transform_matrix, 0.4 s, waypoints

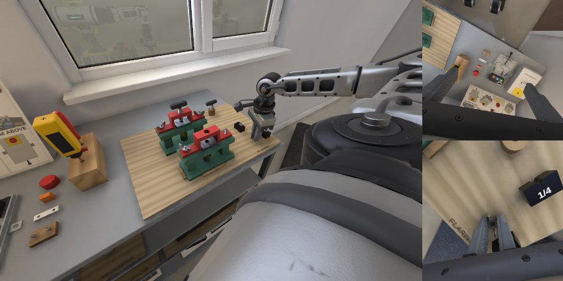R 267 -509 27, 0 0 -100, 82 -58 0, 16. L 405 161 505, 0 0 -100, 0 100 0, 110. Base. Head -48 44. Camera 95 -61 431, 49 -53 -69, -74 -67 0
right matrix: 0.579 0.816 0.002 0.267 0.816 -0.579 0.005 -0.509 0.005 -0.002 -1.000 0.027; gripper: 0.016
left matrix: -1.000 -0.002 0.002 0.405 -0.002 1.000 -0.002 0.161 -0.002 -0.002 -1.000 0.505; gripper: 0.110
base: 0.000 0.000 0.000
head: -0.833 0.763

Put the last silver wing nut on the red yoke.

right matrix: 0.535 0.845 0.001 0.266 0.845 -0.535 0.005 -0.508 0.005 -0.002 -1.000 0.039; gripper: 0.000
left matrix: -1.000 -0.002 0.002 0.405 -0.002 1.000 -0.001 0.161 -0.002 -0.001 -1.000 0.505
